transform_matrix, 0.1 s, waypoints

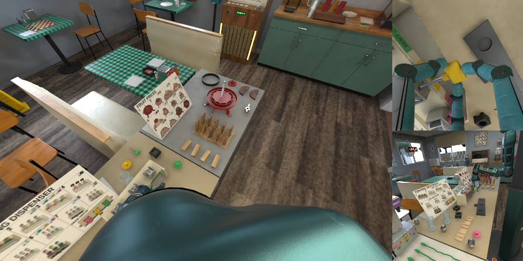R 305 107 149, 3 -7 -100, -91 41 -6, 32, tips 0 -28 152, 14 8 148, -26 15 152. Base. Head -25 55. Camera 95 -31 923, 52 -24 -82, -42 -91 0
matrix: -0.414 -0.910 0.030 0.305 -0.909 0.412 -0.070 0.107 0.051 -0.056 -0.997 0.149; gripper: 0.032; thumb: 0.000 -0.028 0.152; index: 0.014 0.008 0.148; middle: -0.026 0.015 0.152
base: 0.000 0.000 0.000
head: -0.438 0.959

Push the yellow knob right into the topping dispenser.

matrix: -0.420 -0.907 0.035 0.306 -0.906 0.417 -0.072 0.111 0.051 -0.062 -0.997 0.151; gripper: 0.018; thumb: 0.000 -0.019 0.149; index: 0.014 0.008 0.149; middle: -0.015 0.008 0.148
head: -0.442 0.961
